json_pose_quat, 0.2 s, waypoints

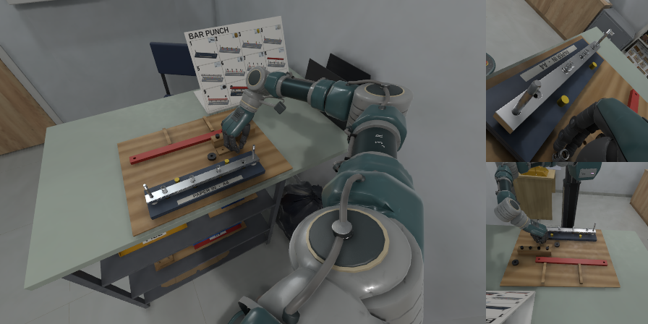R 455 -429 832, 0 0 -100, 17 99 0, 6, tips 15 34 125, 24 54 125, 6 56 126, -10 41 66, -21 39 59. Base. Camera 104 -64 1348, 43 -48 -76, -75 -67 0
{"arm": {"position": [0.455, -0.429, 0.832], "rotation": [0.000, -0.086, -0.996, 0.002], "gripper": 0.006, "thumb": [0.015, 0.034, 0.125], "index": [0.024, 0.054, 0.125], "middle": [0.006, 0.056, 0.126], "ring": [-0.010, 0.041, 0.066], "little": [-0.021, 0.039, 0.059]}, "base": [0.000, 0.000, 0.000]}

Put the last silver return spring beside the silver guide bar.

{"arm": {"position": [0.455, -0.428, 0.846], "rotation": [0.000, -0.087, -0.996, 0.004], "gripper": 0.000, "thumb": [0.015, 0.041, 0.122], "index": [0.023, 0.053, 0.124], "middle": [0.006, 0.054, 0.124], "ring": [-0.010, 0.041, 0.063], "little": [-0.021, 0.040, 0.058]}, "base": [0.001, 0.000, 0.000]}
